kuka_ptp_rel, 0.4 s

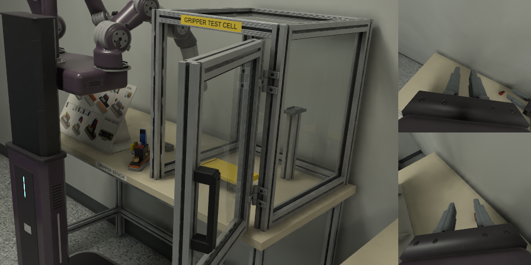R joints 12 51 52 58 96 48 25, 539 -124 142, 43 66 -61, 83 -55 -1, 42. L joints -16 -18 55 118 -132 32 -24, 443 173 384, 76 20 -62, 25 -97 0, 24. Torso joints 892. Base. Camera -1026 -1473 711, 74 59 -32, 64 -77 4

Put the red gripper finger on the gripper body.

R: PTP_REL {A1 2.71, A2 14.23, A3 -8.76, A4 -9.32, A5 -8.60, A6 1.75, A7 5.51}
L: PTP_REL {A1 0.01, A2 -0.13, A3 0.05, A4 0.11, A5 -0.07, A6 0.03, A7 0.07}
